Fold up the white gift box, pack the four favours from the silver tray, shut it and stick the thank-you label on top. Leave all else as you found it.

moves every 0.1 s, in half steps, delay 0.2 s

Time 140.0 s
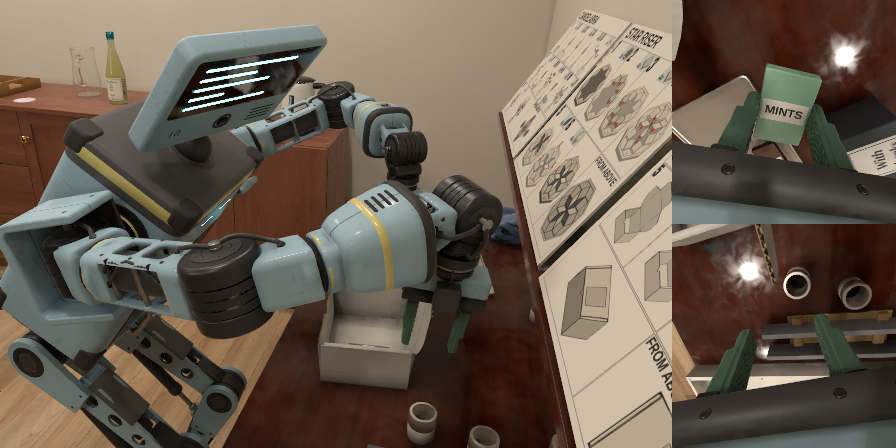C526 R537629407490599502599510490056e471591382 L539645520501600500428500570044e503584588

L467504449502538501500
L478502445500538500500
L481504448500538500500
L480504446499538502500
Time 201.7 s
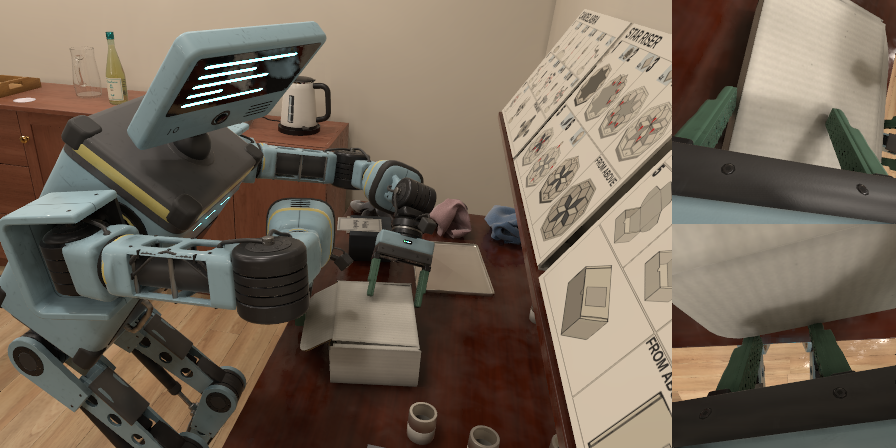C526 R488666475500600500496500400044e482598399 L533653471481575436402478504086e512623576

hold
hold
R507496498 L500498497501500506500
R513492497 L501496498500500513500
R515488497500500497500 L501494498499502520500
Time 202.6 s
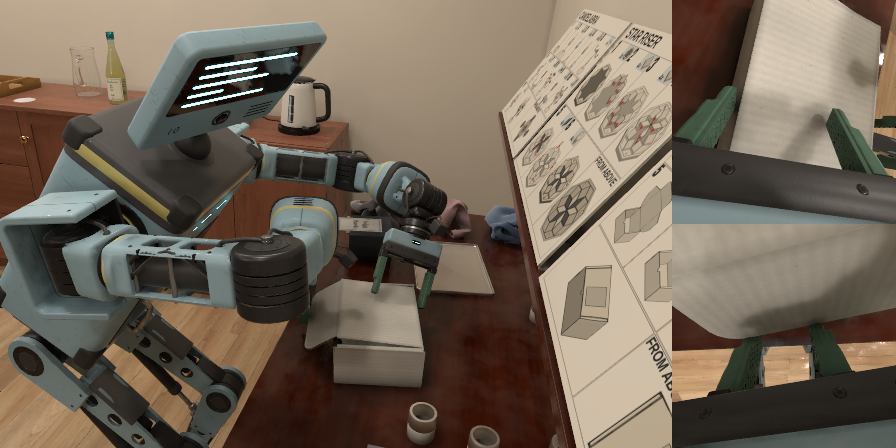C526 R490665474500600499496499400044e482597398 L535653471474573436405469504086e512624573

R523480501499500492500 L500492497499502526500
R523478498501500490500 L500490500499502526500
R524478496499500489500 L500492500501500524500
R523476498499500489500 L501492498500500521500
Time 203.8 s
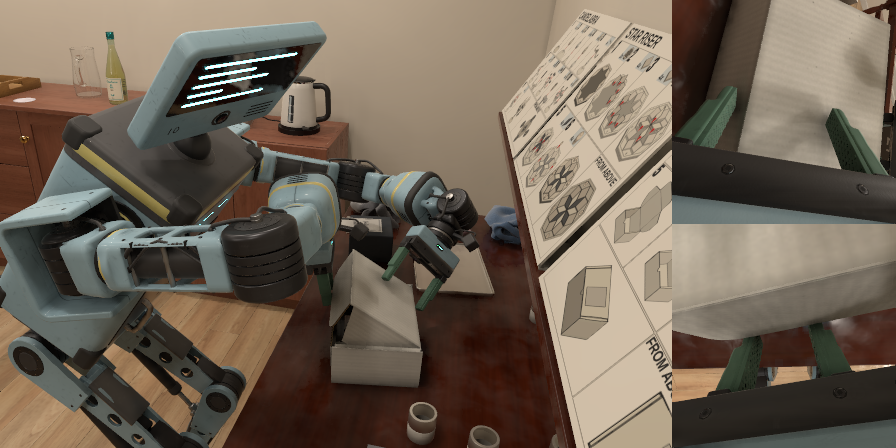C526 R501653474519598499496499400044e480590398 L537649471446557438427432503086e514626561

R514498502501500493500
R510496501
R508496499 L498500499499500502500
hold
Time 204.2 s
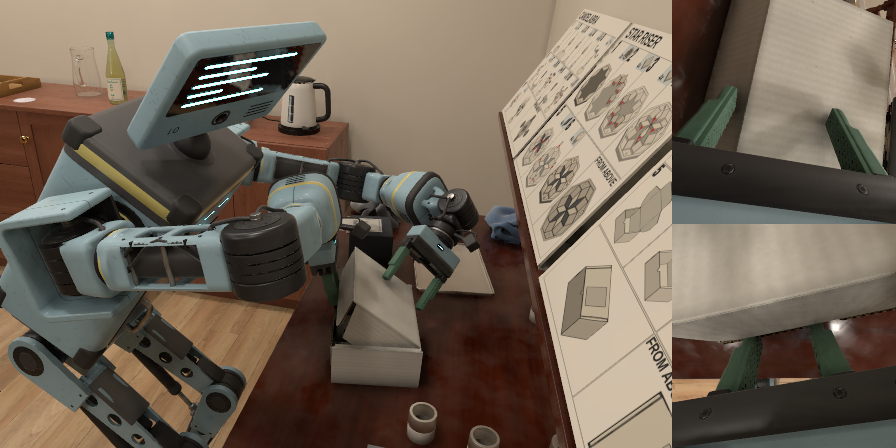C526 R505653474525597499496500400044e480590398 L537649471445556438428431502085e514626561

R503498500
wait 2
L496502499499502494500
L494504498501502490500
R500500500 L493506499500500487500e500492518
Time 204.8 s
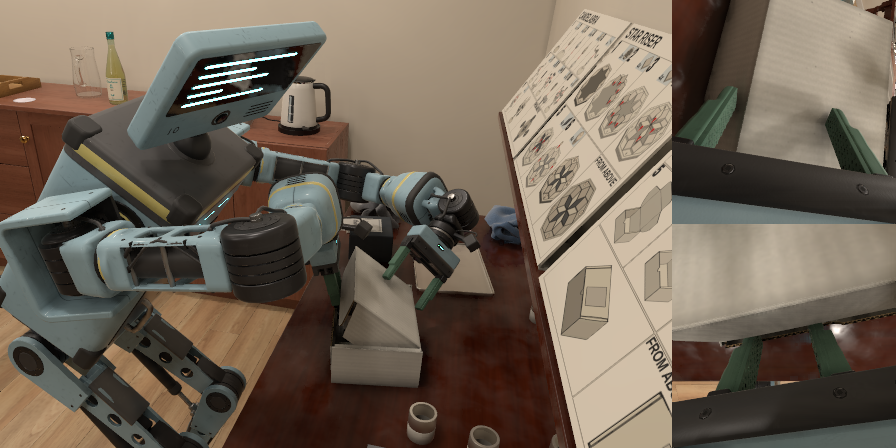C526 R506653474526597499496500400044e480590398 L537649471445555438428431503085e514626561

Re499492504 L490508499500500484500
R502498501 L490510499500502482500
L493512499500502482500
R502496501 L496514499500500482500
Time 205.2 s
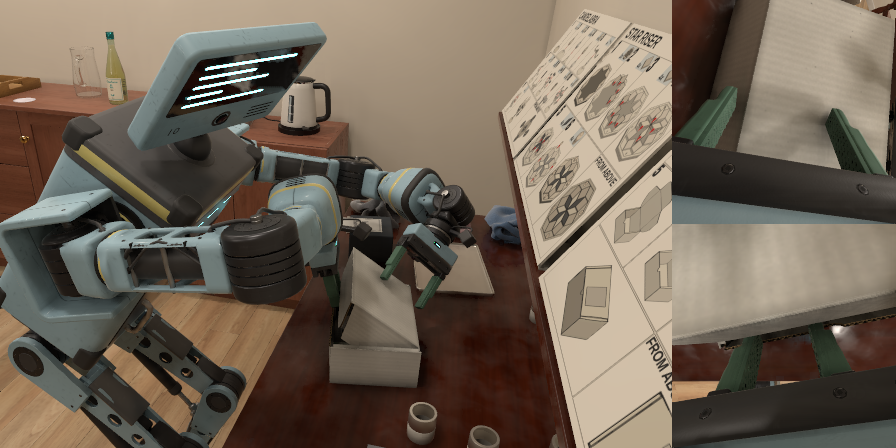C526 R505654474525597499496500400044e480590398 L536648471449559437423437503085e514624564

R500496500 L496514499500500482500
L496512499500500482500
R500500500 L497506500500500484500
R499500502 L497506500500500487500
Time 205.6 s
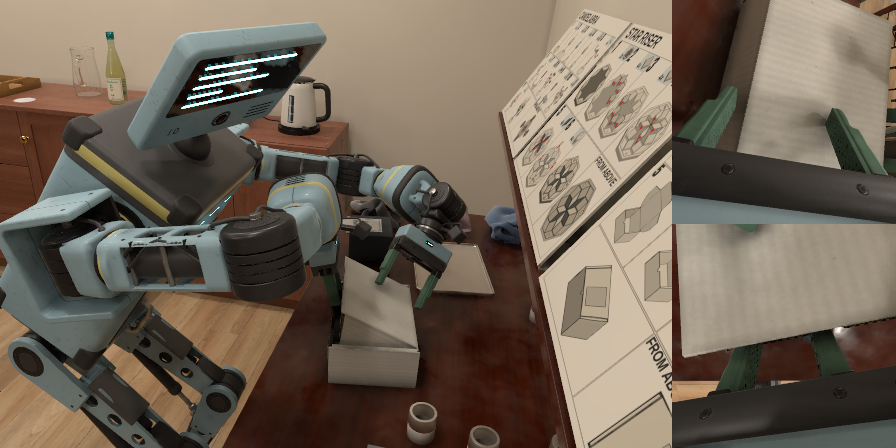C526 R505653474526597499496500400044e480589398 L535650471457565437415447503085e513624567

L497506500500500487500
R497498500 L497504500499502489500
R496496499 L498504499499502492500
R490496499 L498504499501500493500
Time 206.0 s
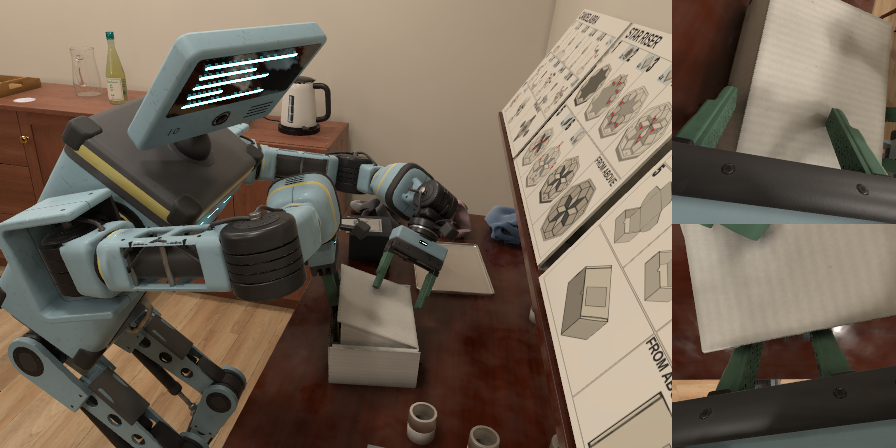C526 R505653474526597499496500400044e480589398 L534651471463568437411455503085e513623570

R483496502 L498504499501500493500
R479492500 L500504500501500490500
R474488499 L503506500499500489500
R474486499 L502506501499500486500
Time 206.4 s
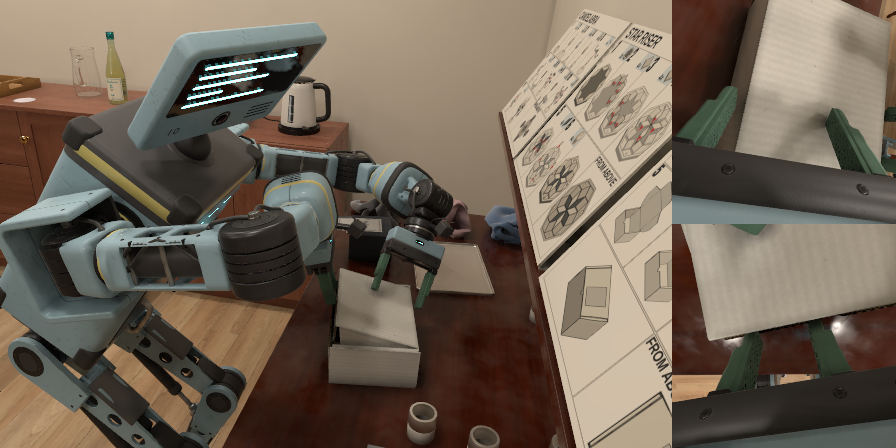C526 R502652474526597499496500400044e480589398 L534652471468571437408461504085e513623571

R479486500 L500506500499500486500
R484486500e495482503 L500506500500500487500
R489488501 L502506501500500487500
R492492501 L502504501501500490500
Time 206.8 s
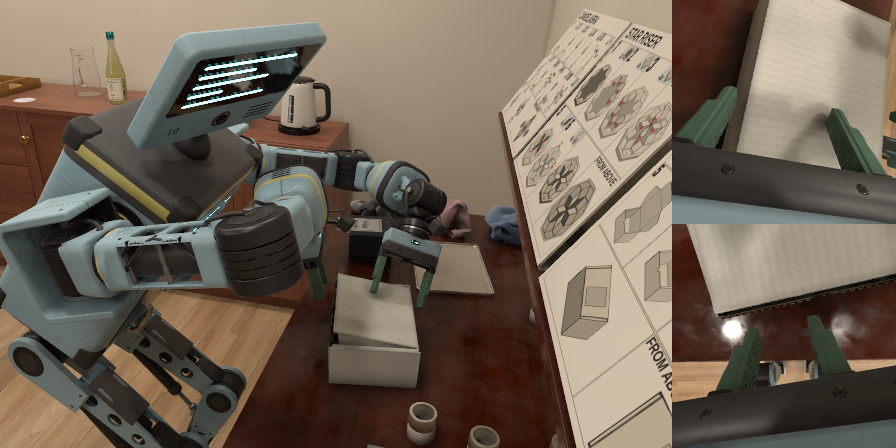C526 R498650474526597499496500400044e479587398 L534652471473572436405469504085e512623573

R494496501 L500504500501500493500
R499498502
L501502498500500497500
hold
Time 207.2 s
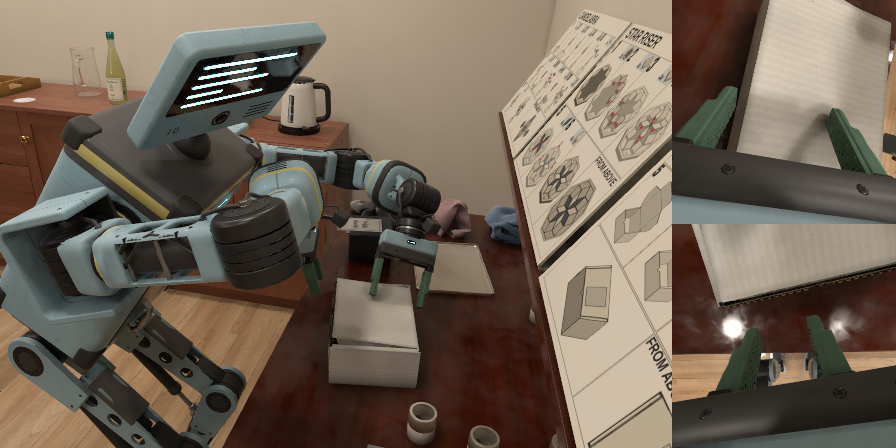C526 R495648474526597499496500400044e478584398 L534653471479574436403476504085e512622575

hold
L501504498500500497500
L501506498501500493500
L502506501501500490500
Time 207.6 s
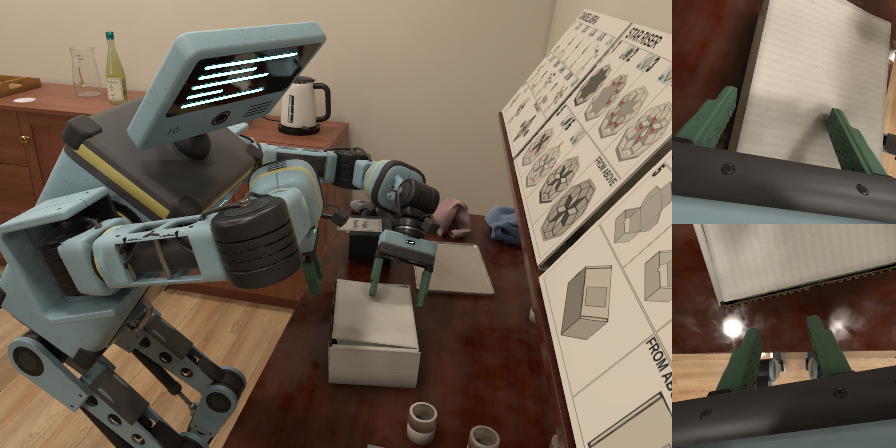C526 R495647474526597499496500400044e478584398 L534653471480574436403477504086e512622575

L502506501501500490500
L502510501501500490500
L503512500501500490500
L503514500501500490500
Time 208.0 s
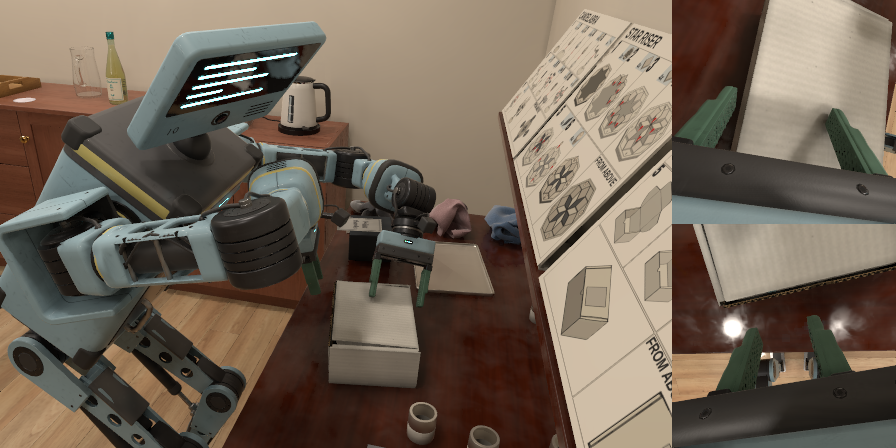C526 R495647474526597499496500400044e478584398 L534653471484575436402482504086e512622576

L503516500502500491500
L503516500504500493500
hold
L503518500502500494500
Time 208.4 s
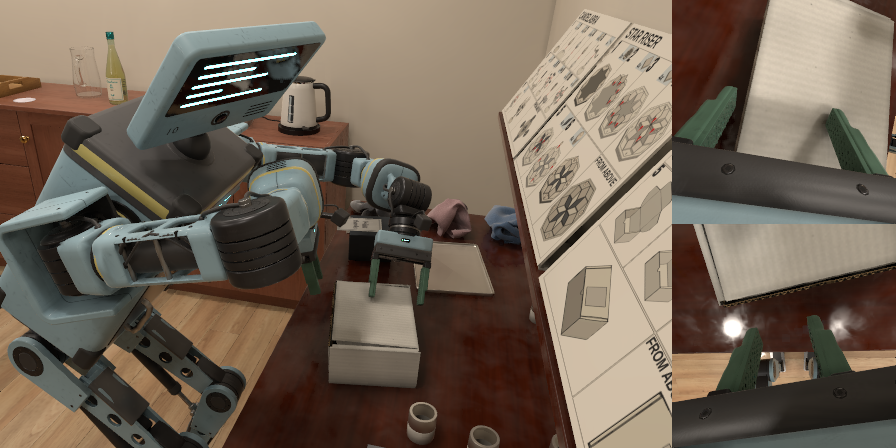C526 R495647474526597499496500400044e478584398 L534653471488575435401487504086e511622577

hold
hold
R501504496498496499500 L503518500504500495492
R501506493496490499500 L503516500
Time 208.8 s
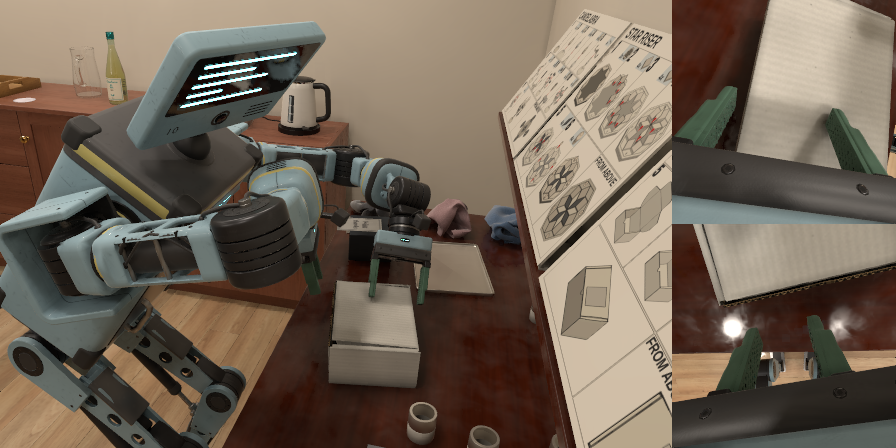C526 R495647474526597499496500400044e478584398 L534653471488575435401488504086e511622577

R501508493496488499500 L503514500
R501510493496486499500
R499512492495484496500
R499512489495482496500 L503514500
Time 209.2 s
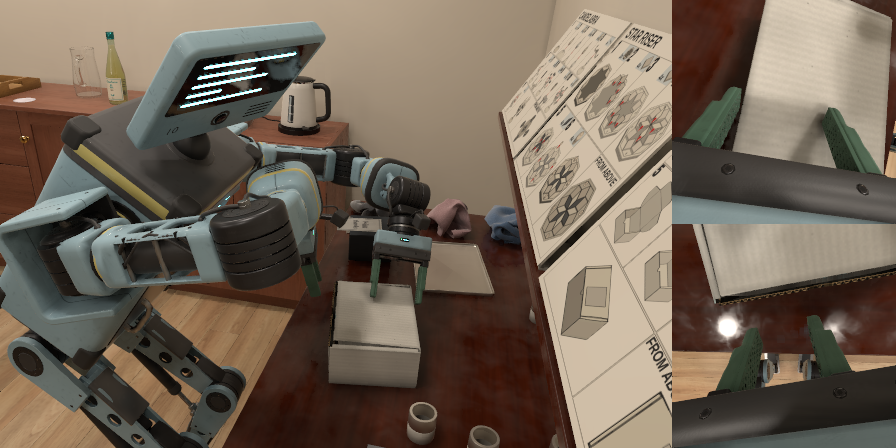C526 R495648473527596498501498400044e478585397 L534652471488575435401488504078e511621577

R497514487494482498500
R498514490494482498500
R499516492494482498500
R505516491496486499500
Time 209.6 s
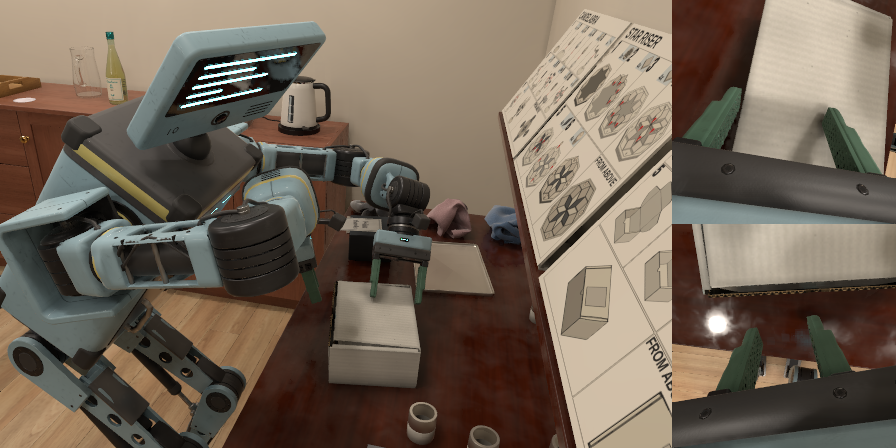C526 R495651472529596499513495401044e478586395 L534652471488575435401489504078e511621577

R509516492498490499500
R514516493498494499500
R515516494
R515514497
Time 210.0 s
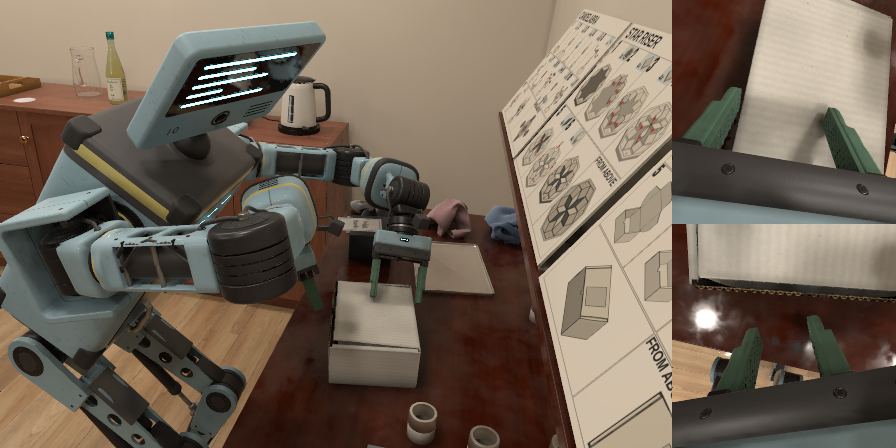C526 R495654470531595498524491403044e477588394 L534652471489575435401489504078e511621577

R510510498
R504504498
hold
hold
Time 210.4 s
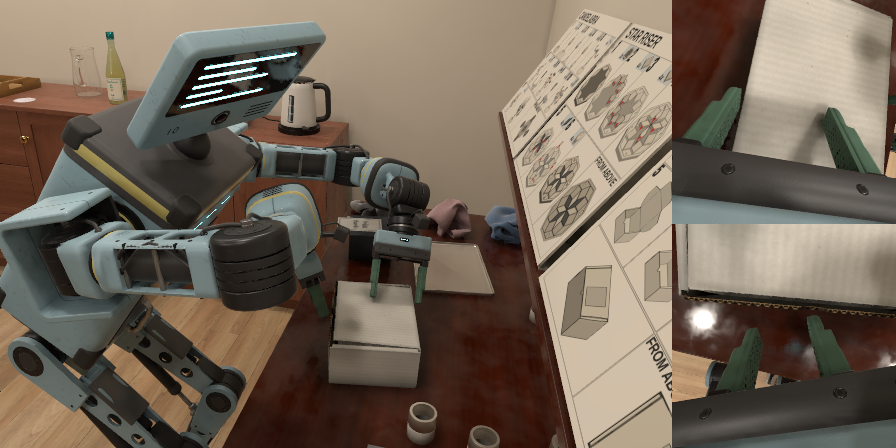C526 R497657469531595499526490404044e478590393 L534652471489575435401489504078e511621577

hold
hold
R503500500
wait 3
R504504498 L503514500502500501500
R504504498500502500500 L502516501502500507500
R505504497 L502518501502500510500
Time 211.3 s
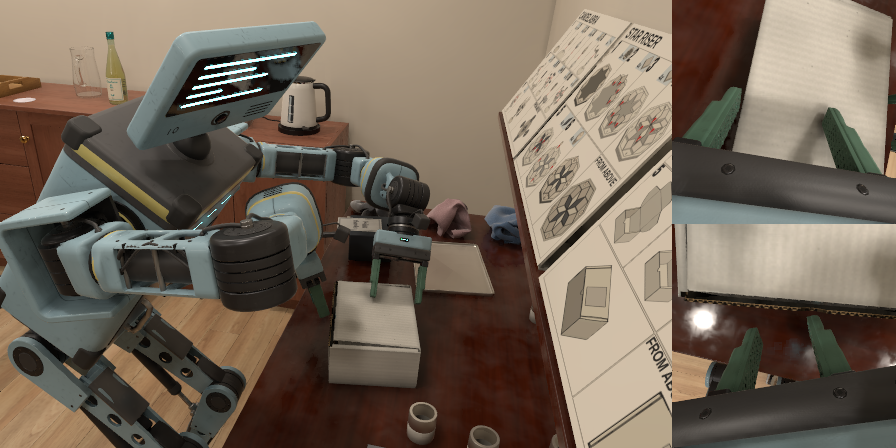C526 R498657469531595498526490404044e478590393 L534652471489575435401489504078e511621577

R507502498 L502518501504500508500
R508500499 L502516501503500505500
R508500499 L502516501503500503500
R510500498
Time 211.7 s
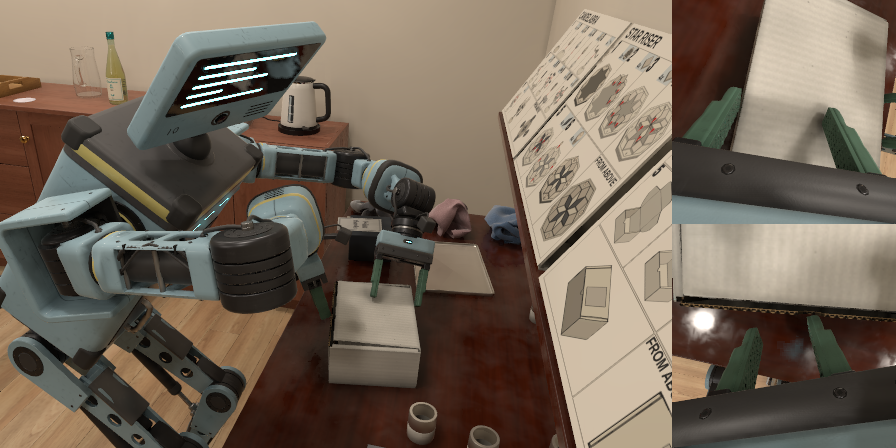C526 R499658468531595498525490404044e478590393 L534653471483574435402481504078e512622576

R511502496
R513502497
R514502499
R514504499
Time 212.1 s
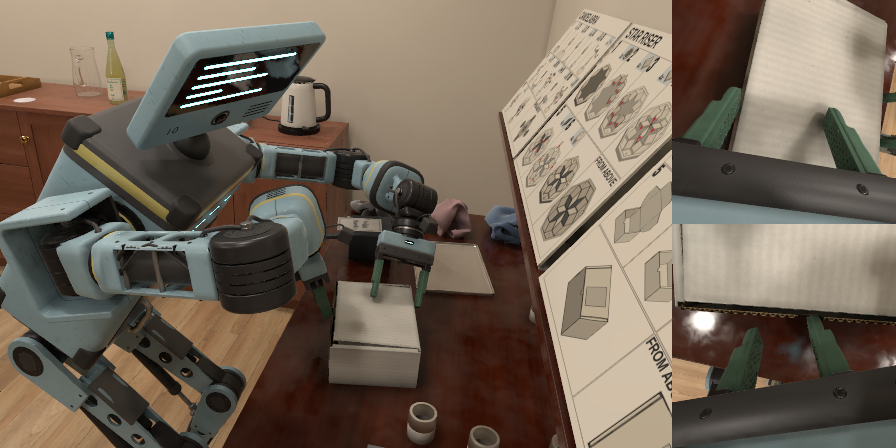C526 R500657468531595498525490404044e478590393 L534653471481574435402479504079e512623576

R514504499
R514504499e498496499
R517504498 Le500498500
R517504498
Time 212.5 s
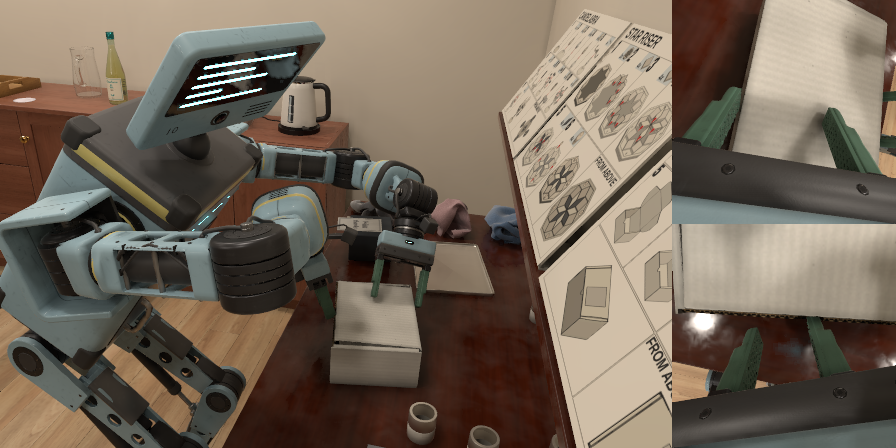C526 R501657468531595498525490404044e478591393 L534653471482574435402479504078e512623576

R516504500
R514504499
L494514498
R516504500
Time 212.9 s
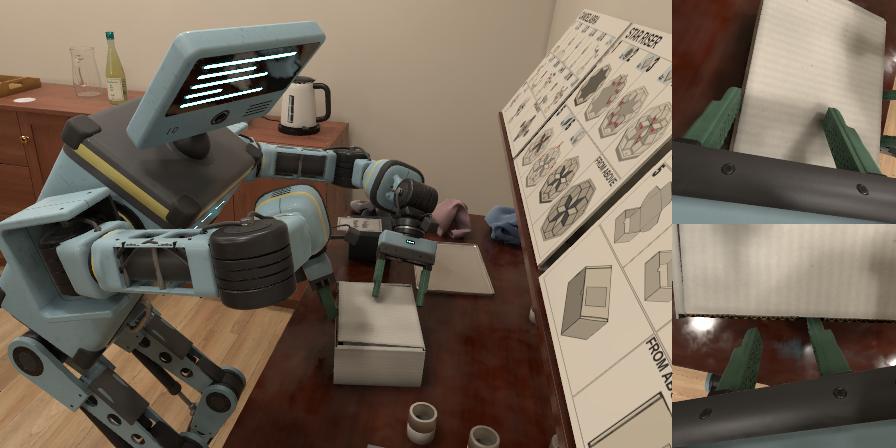C526 R502657468530595497524490404044e478589393 L535653471482574435402479503078e512622576

hold
hold
R501498498501492498486 L496514499
R490494497500488497500 L497514497
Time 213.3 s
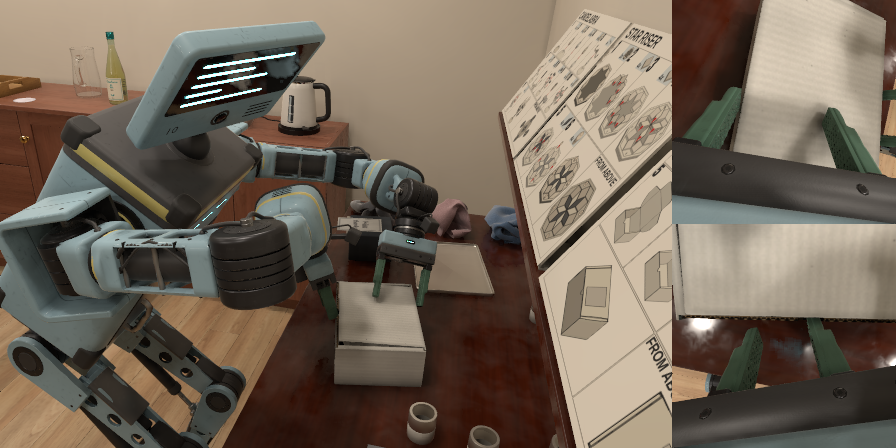C526 R502657468530595497524490403044e478589393 L535653471483574435402479503078e512622576

R484490500500484497500 L498514499
R482490500497484497500 L500512500
R490492502495480496500 L503512500
R496492505493478496500 L504512498
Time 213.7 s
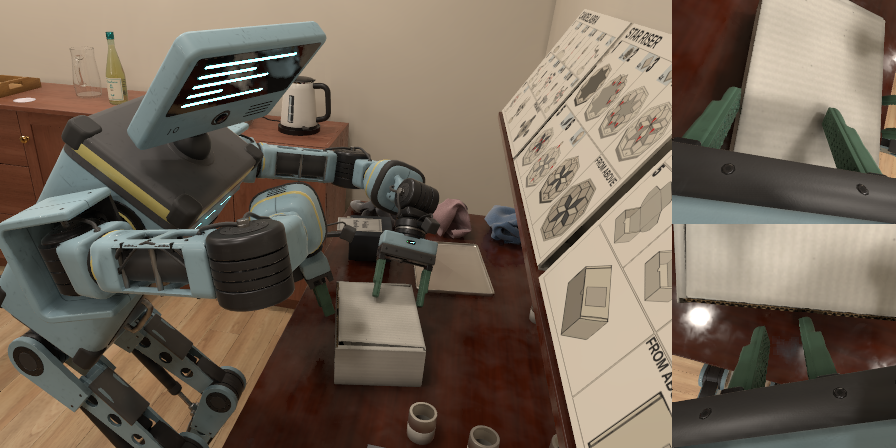C526 R500656467531595499530489405030e477589392 L535653471482574436402479503079e512622576

R500492503490476497500
R500492503490474497500 L504512498
R503494503490472497500
R502492504490470494500 L506512499
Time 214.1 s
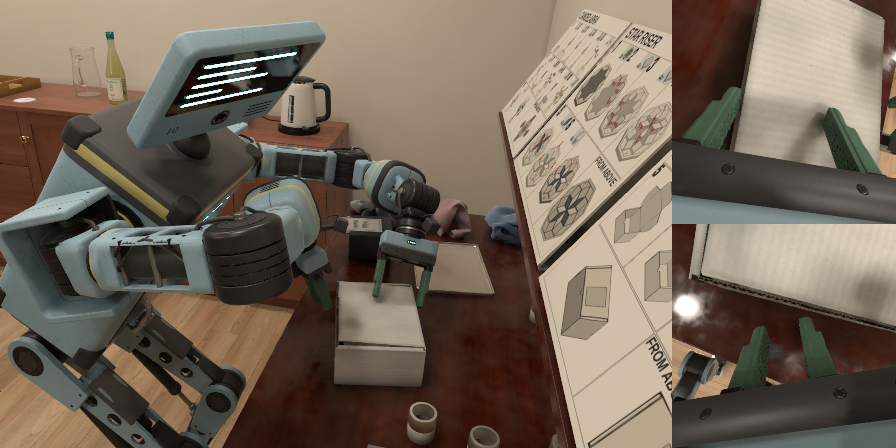C526 R499654468534594499546482413030e476587392 L535653471481574436402479504079e512622575

R502492504487468494500 L507512498
R505490504487468494500 L507512498
R505492504488468495500e496484505 L507512498
R503494505488466495500 L507512498
